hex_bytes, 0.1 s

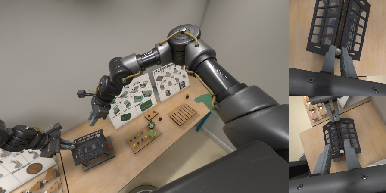R -249 456 287, -55 80 -26, -43 0 90, 26. L -377 589 222, 40 89 20, 43 1 -90, 12. Base. Head -20 46. Camera 799, 0 71 70, 100 0 0

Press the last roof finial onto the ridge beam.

800800800800800800C33800800800800800800C3A800800800800800
